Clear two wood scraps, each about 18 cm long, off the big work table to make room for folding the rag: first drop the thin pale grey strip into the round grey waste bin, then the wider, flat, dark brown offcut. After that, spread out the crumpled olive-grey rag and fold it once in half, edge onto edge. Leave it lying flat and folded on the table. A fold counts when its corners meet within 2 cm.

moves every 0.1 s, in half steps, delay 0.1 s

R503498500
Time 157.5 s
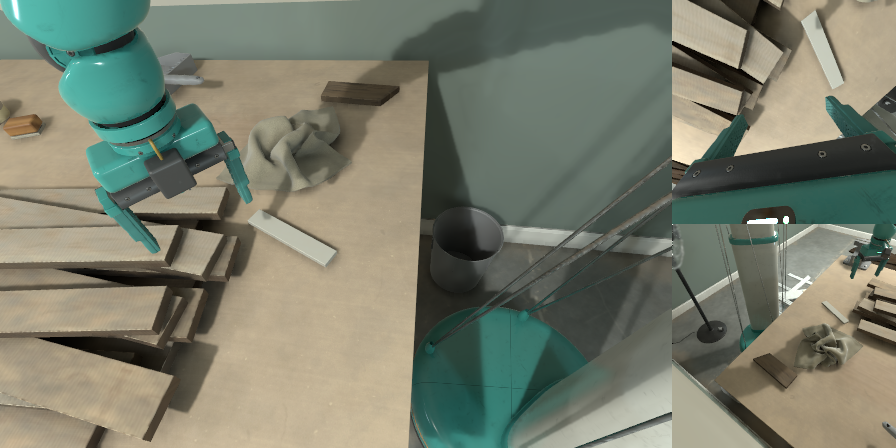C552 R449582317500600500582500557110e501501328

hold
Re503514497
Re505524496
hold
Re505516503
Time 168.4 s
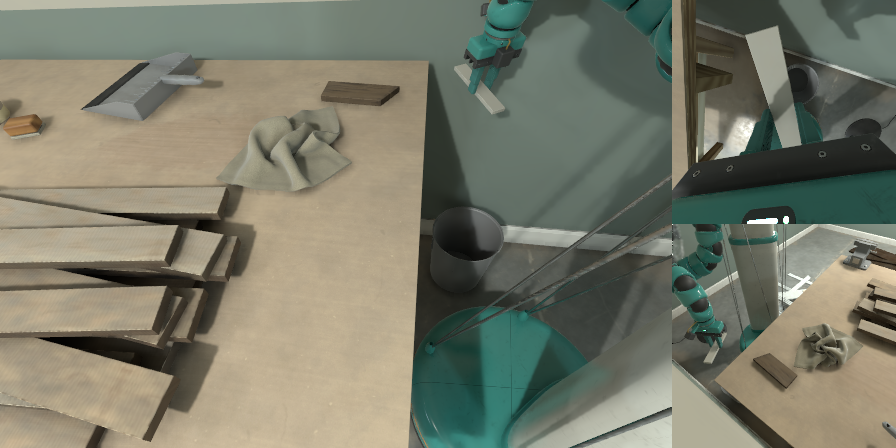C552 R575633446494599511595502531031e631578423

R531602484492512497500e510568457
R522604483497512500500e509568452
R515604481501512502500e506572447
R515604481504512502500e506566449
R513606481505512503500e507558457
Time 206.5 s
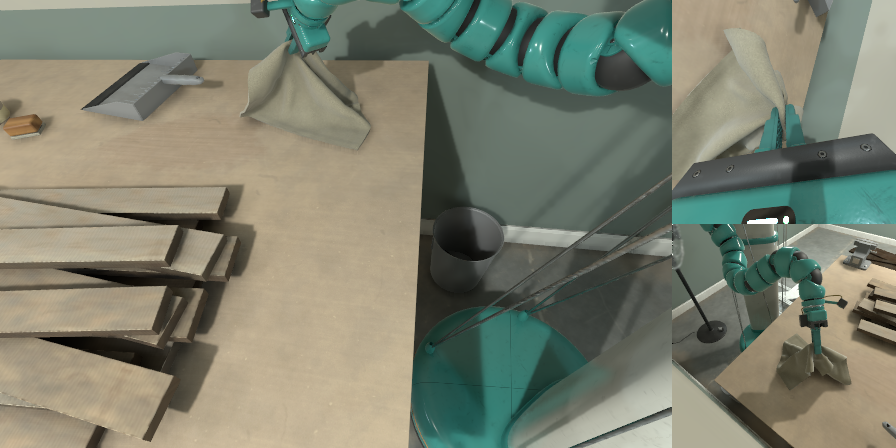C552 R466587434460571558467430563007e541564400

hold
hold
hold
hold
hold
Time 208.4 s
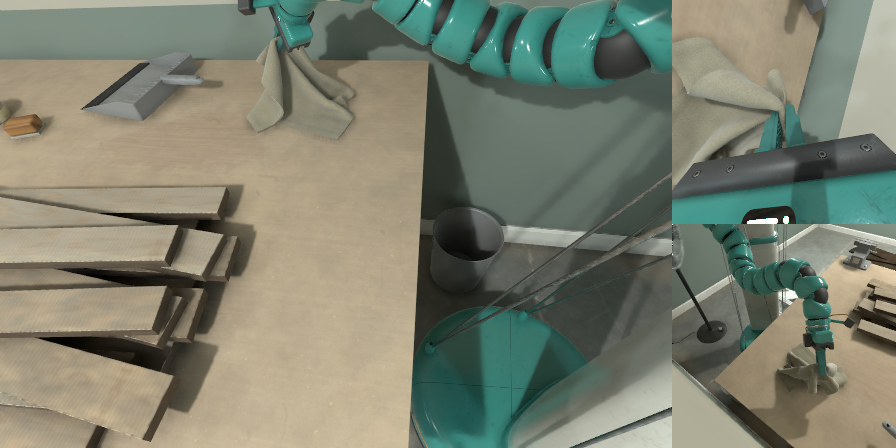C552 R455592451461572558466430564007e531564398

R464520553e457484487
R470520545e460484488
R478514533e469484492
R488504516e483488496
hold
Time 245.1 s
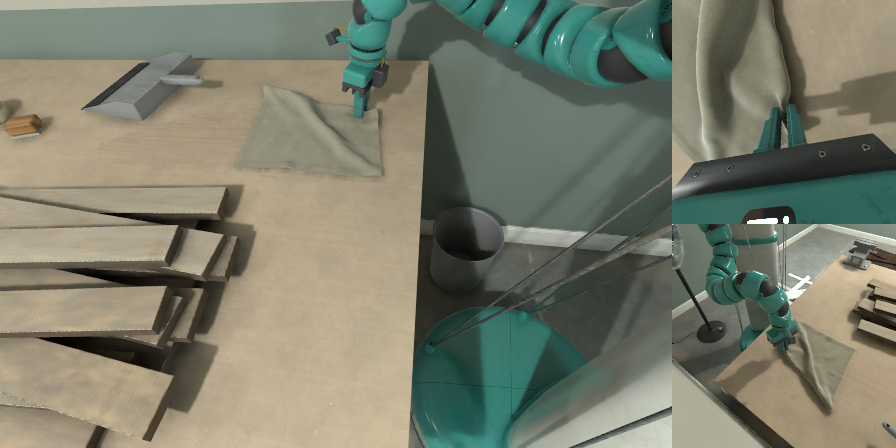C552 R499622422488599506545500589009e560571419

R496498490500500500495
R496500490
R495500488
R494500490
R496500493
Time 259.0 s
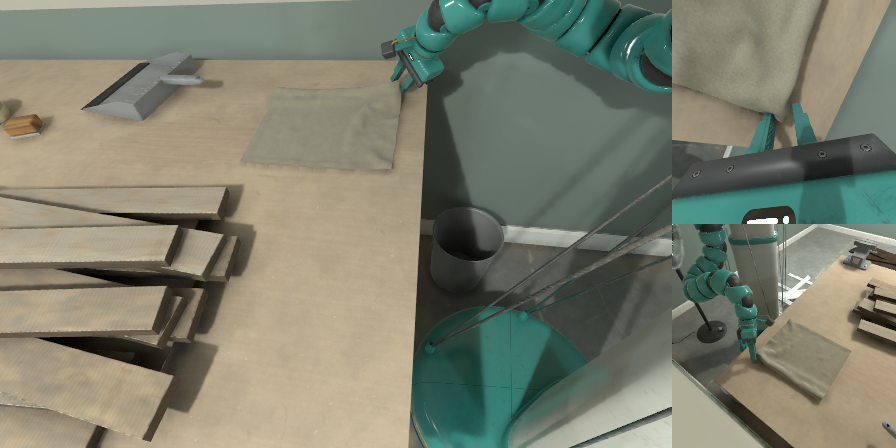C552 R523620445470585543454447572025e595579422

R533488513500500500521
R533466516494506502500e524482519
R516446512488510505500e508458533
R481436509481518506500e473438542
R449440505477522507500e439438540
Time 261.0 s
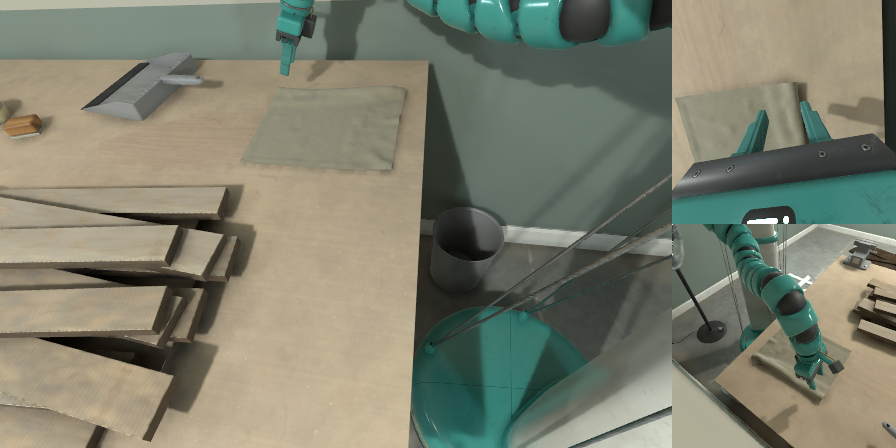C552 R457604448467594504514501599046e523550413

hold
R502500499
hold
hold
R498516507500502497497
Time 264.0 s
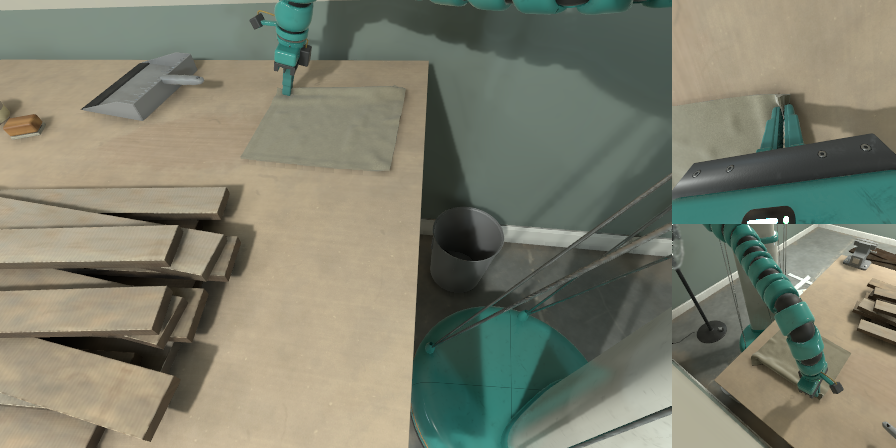C552 R455622450473596504516500599005e515548414

R499500490
R499498490
R501498492
hold
hold
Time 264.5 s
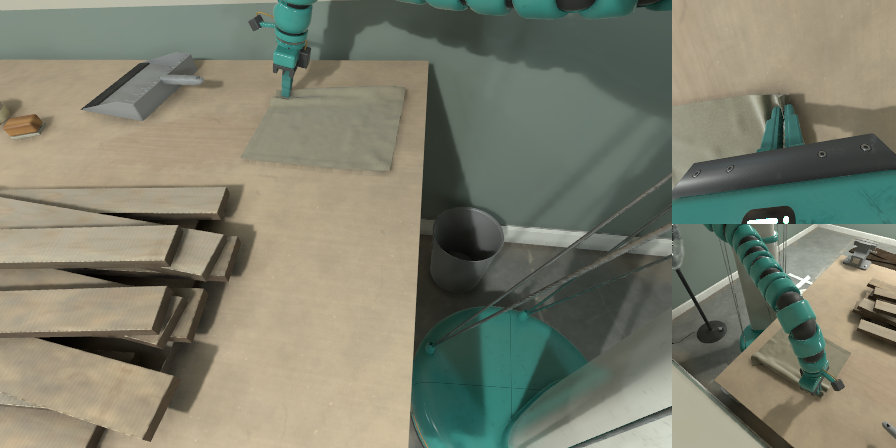C552 R455622449473596504516500599005e515549413

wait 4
R503498500
hold
hold
hold
R502492496509500498500
R502482496519500497500
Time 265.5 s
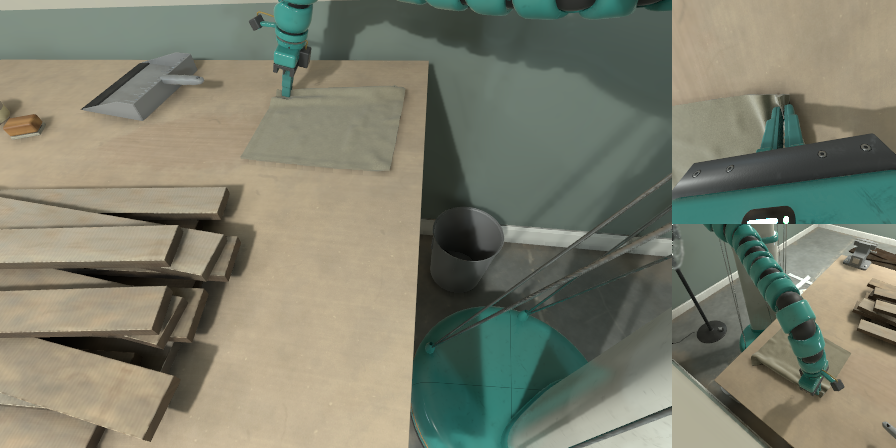C552 R455622449473596506516498599005e516550412

R500476494526500496500
R500472494532500494500
R499468496534500494500
R500468494537500494500
R500468494536500495500
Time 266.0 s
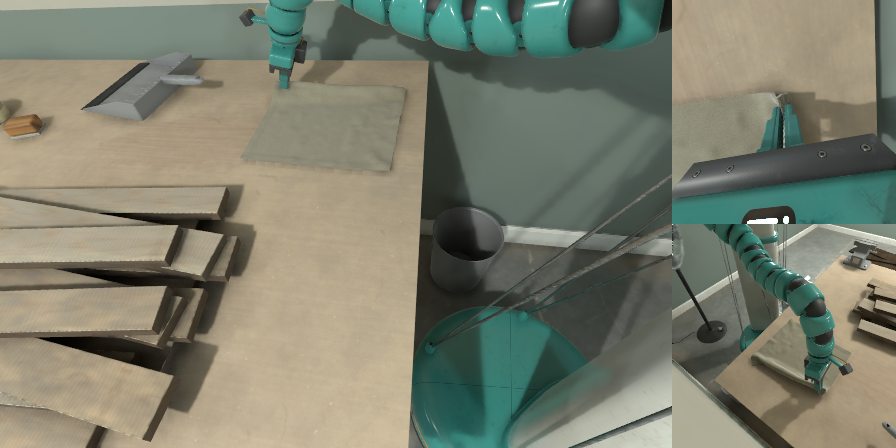C552 R455614448477592532515471594005e517558399

R500468494534500494500
R502476496529500493500
R499480496521500497500
R499488496513500499500
hold
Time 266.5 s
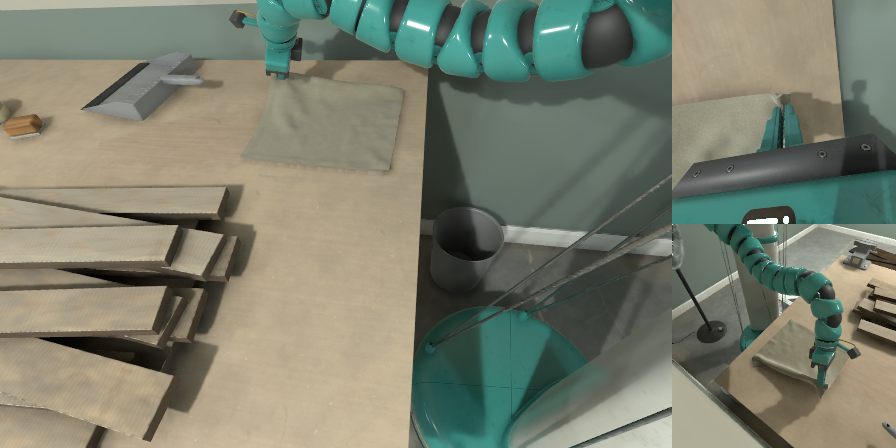C552 R454608447480583551513450586005e517562390

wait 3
R502498499
R502496499502500499500
R500488497507500499500
R499476496514500498500
R498464494520500496500
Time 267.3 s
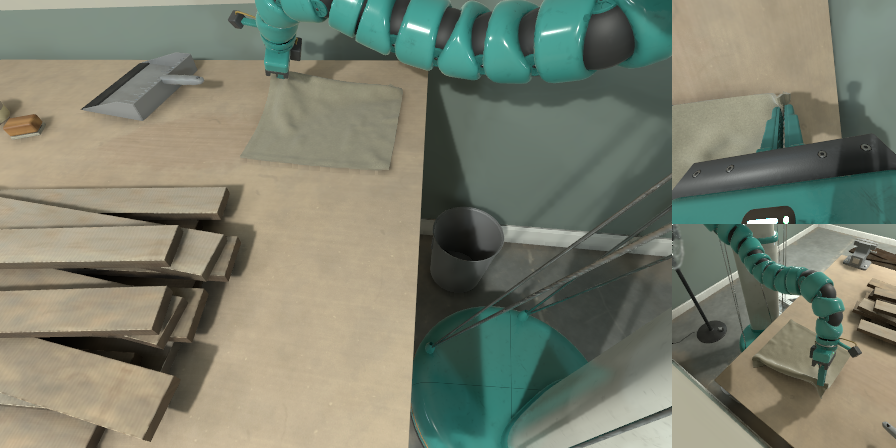C552 R454607447480582554513447584005e517562388

R496460493524500494500
R496464493523502496500
R498472494517502498500
R499484498510500499500
hold
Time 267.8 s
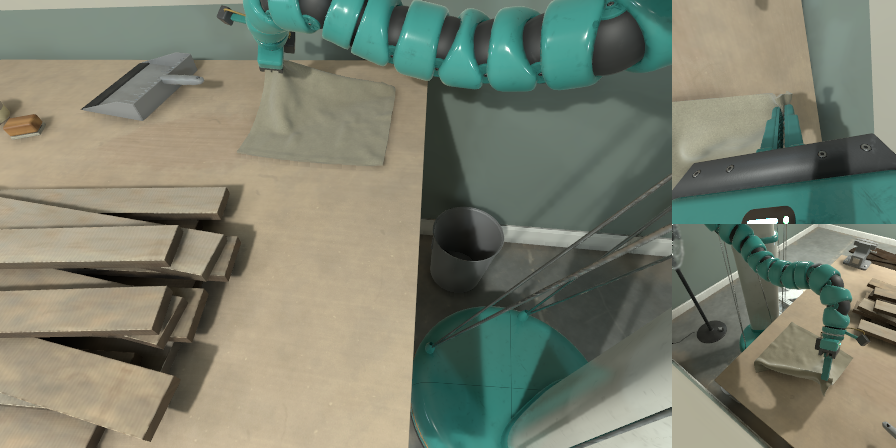C552 R453598446483572567512434574005e515562381

R502498499
hold
hold
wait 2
R498520504493500501500
R495542510484500503500
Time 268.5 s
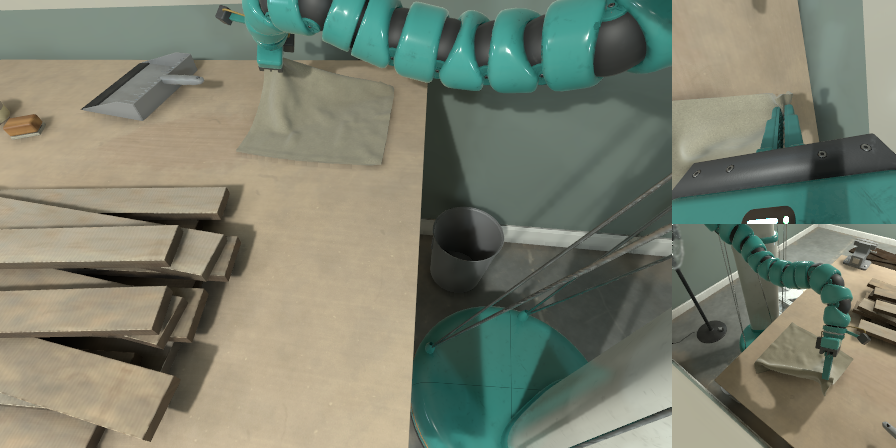C552 R453599446483572568512433574005e514562382

R492554512477500504500e491484529
R492554509476500506500e491480529
R494552500477500504500
R498550491480498504500
R498542486481498506500
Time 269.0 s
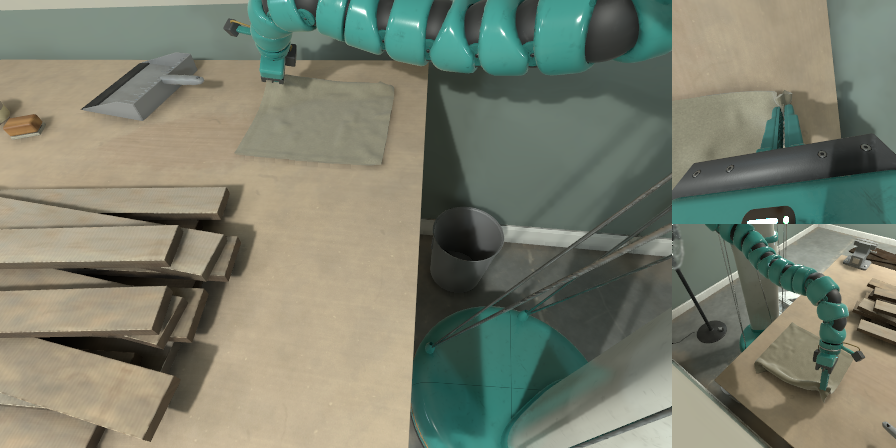C552 R451614448481583553513449585004e513560388

R499534487483500505530
R499518490
hold
R502500496
hold
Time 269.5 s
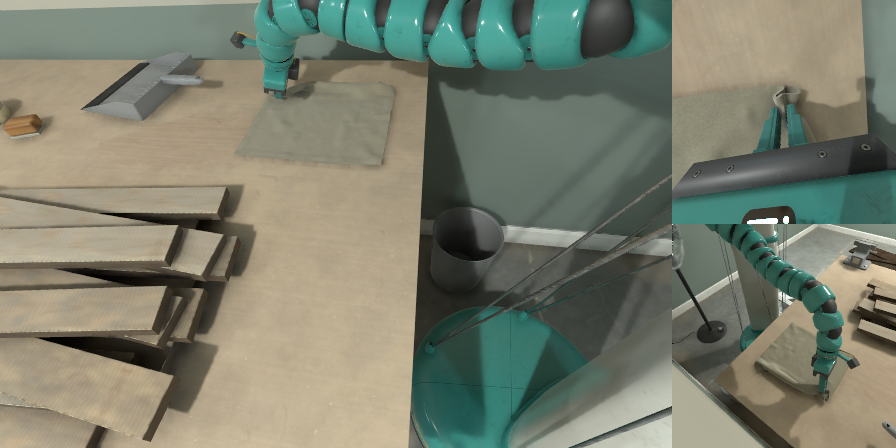C552 R451620446479587545514457589032e513560390

hold
hold
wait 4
R500492497495508504500
R500484494492516507500
R500474494489522512500
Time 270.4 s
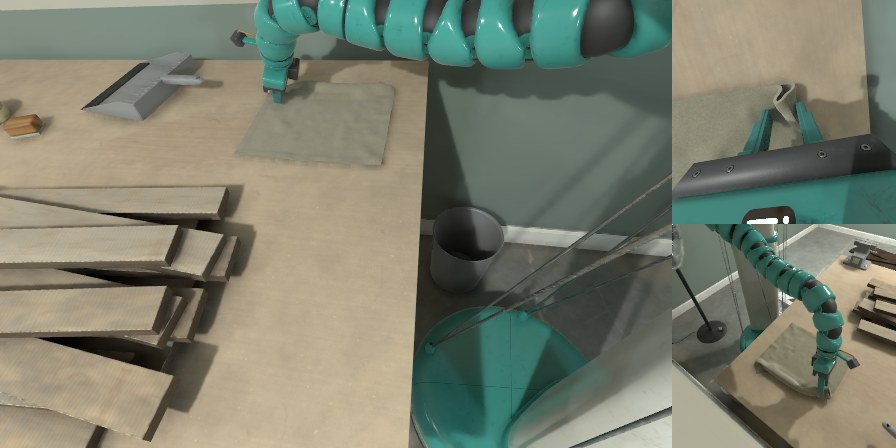C552 R451618446480588543520460590034e513558390

R500470494488526513500
R503470497486528515500e494464502
R503472497486530515500
R503472500486530515500
R504470505486530515511
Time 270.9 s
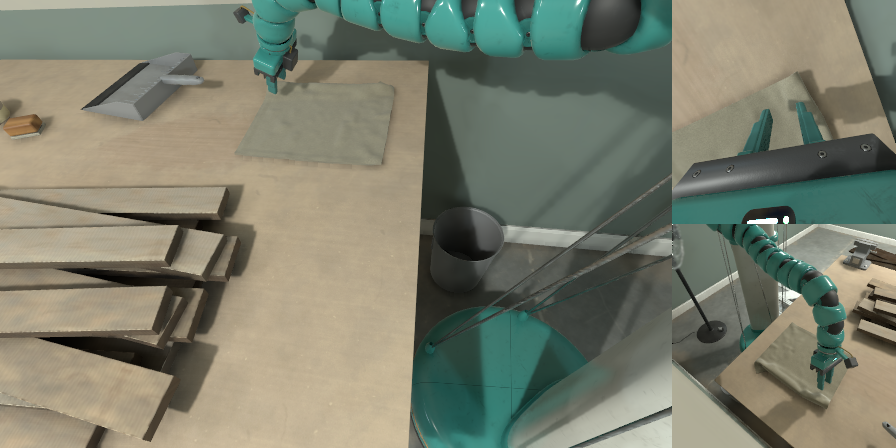C552 R451611445478590538547476585034e512550391

R505474506485530516500
R509478511486530515500
R512480516486530515500
R510482515486528515500
R510484515489524512500
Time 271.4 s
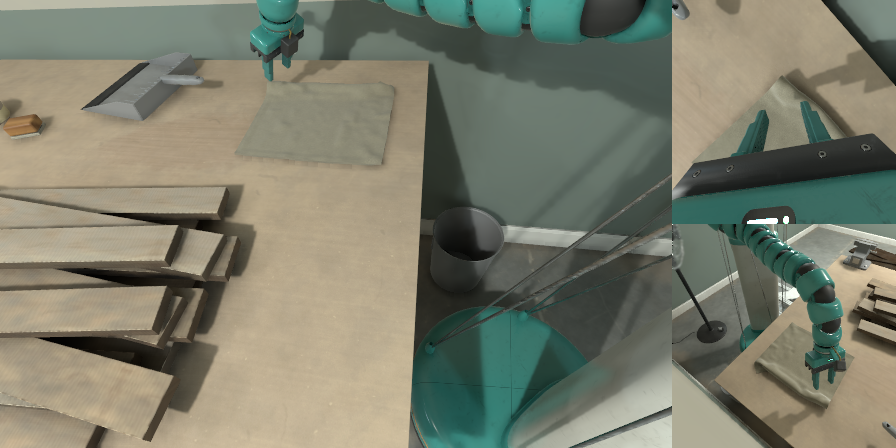C552 R453606449475591532571495570045e513542394

R511490512492518509500
hold
hold
hold
hold
R504498502500492500500
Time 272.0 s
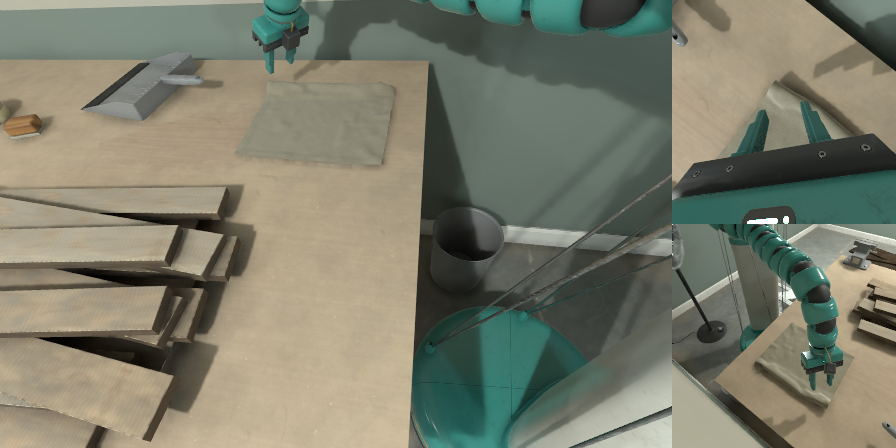C552 R454605450474591531576500565045e514541395

R507500505500482500500
R511504506499470498500
R511504506499464498500
R512504508499462498500
R514506509500462500500
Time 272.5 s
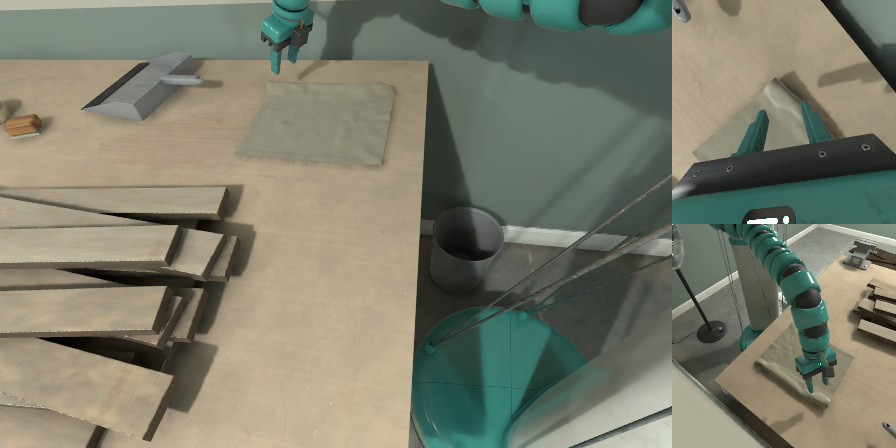C552 R457606452468592522557500582045e518540400

R514508509500460500500
R515508511499460498500
R514510509499462498500
R514514507499462498500e510504539
R517522507499466498500
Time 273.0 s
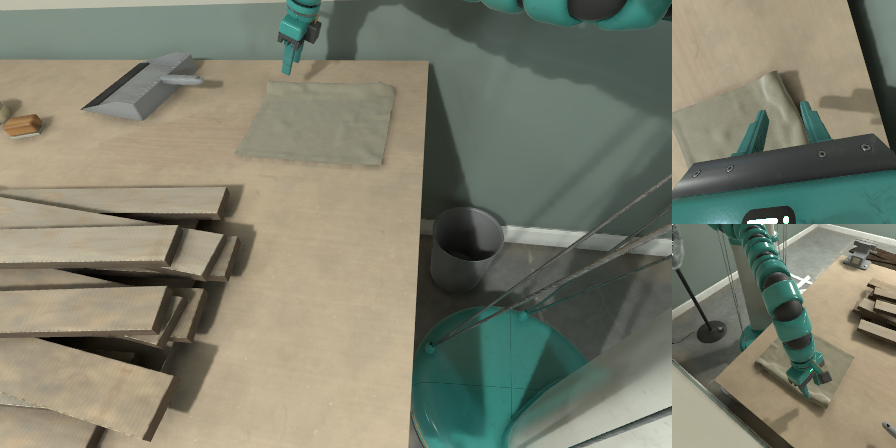C552 R460609455463592509524500597045e522541409

R516530510499474498500
R516540510500486500500
R512546508
R510542502
R504532499
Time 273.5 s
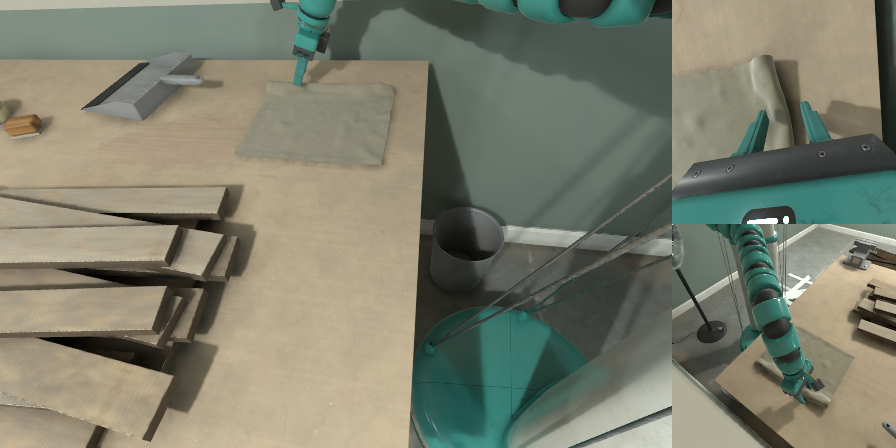C552 R463620458463593504512500599045e524547415

R503516500
hold
hold
R500498497500500500490
hold
hold
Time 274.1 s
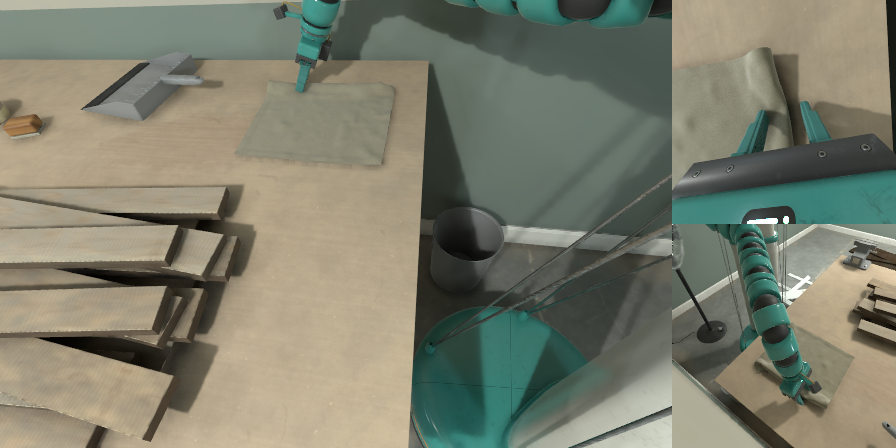C552 R463622458463593504512500599045e524548415

hold
hold
hold
R500498497500500500491
R500498494
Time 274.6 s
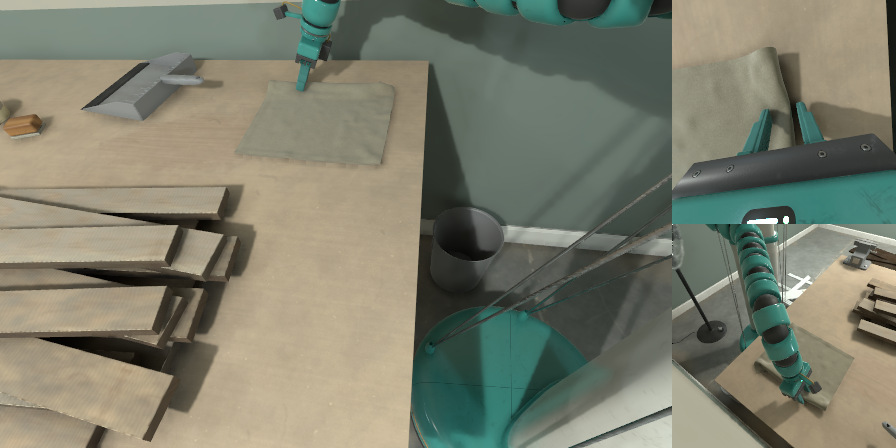C552 R463622458463593504512500599027e524548415

R498498491502500499490
R498498489
R499498490500500500493
R502498490
R501498489500500500495
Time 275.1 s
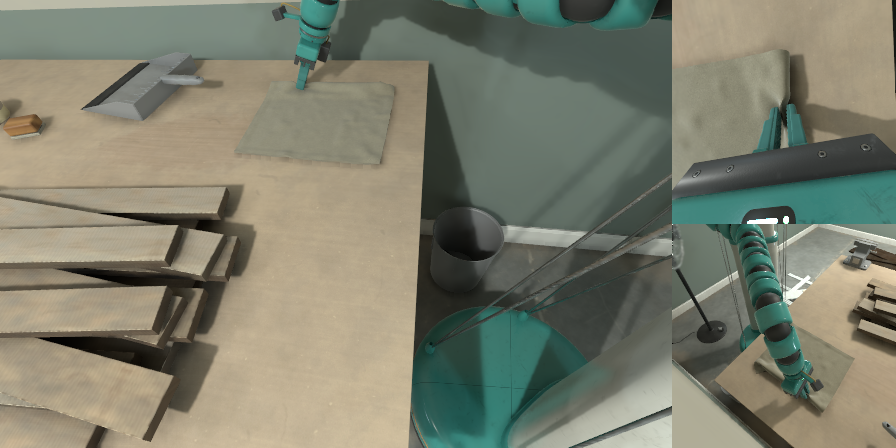C552 R463622456463593504512500599010e524548413

R498500489500500500495
R498500489
R498498489
R498498489
R501498492500500500490
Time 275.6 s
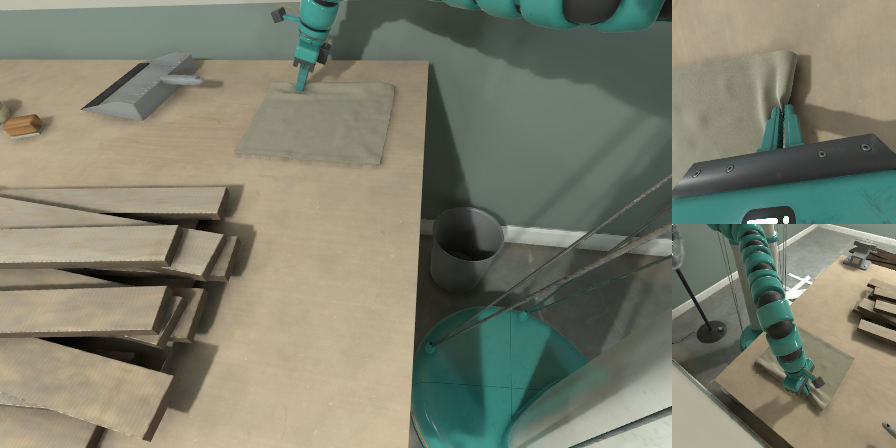C552 R463622453463593504512500599005e523548411

hold
R502500499
hold
R500496500503500500500
R500484500510500499500
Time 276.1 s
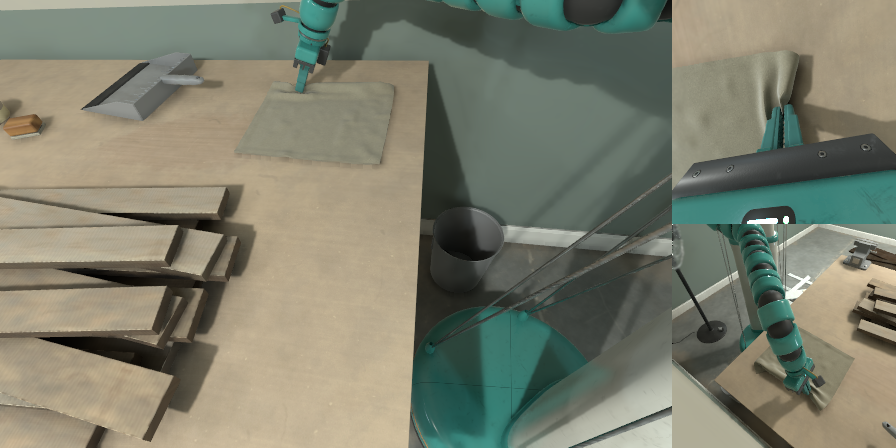C552 R463622453463593505512500599004e524548411

R501472502519500497500
R501456502530500495500
R501450502536500495500
R500456500531500496500
R501466504524502497500e510520472
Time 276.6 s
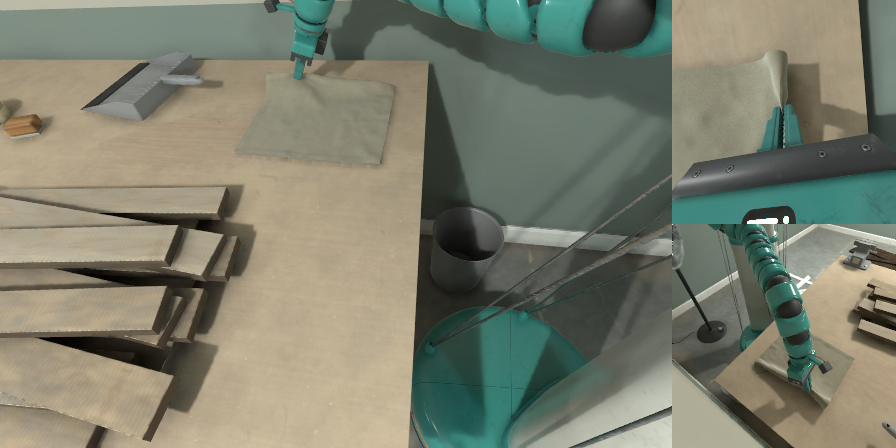C552 R463611454465590526512477597004e525549398

R501472504519502497500e519534494
R501476502517500498500e522538504
R500482494516498497500e518532503
R498490489514500498500e516530500
R498504480510500499500e516532500
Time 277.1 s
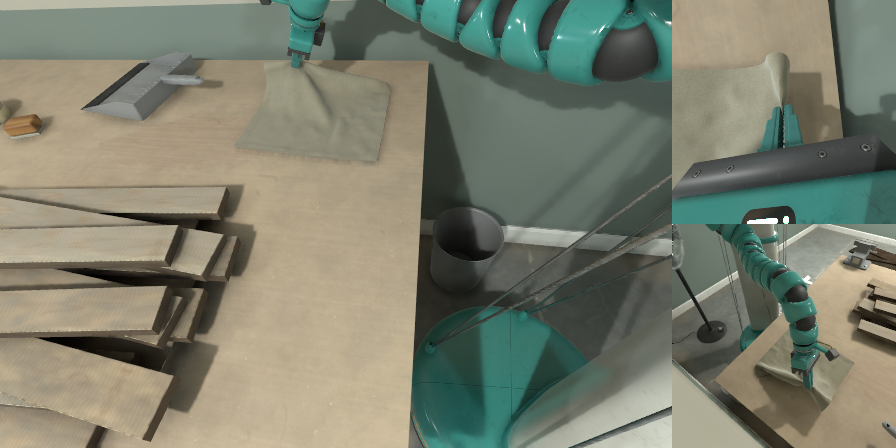C552 R462606453467586540511462592004e530556398

R498524470503500500500e514536504
R497536463496500501500e515538511
R495538461493500501500e513540515
R497534463493498501500e510536515
R497532463492498499500e508534512
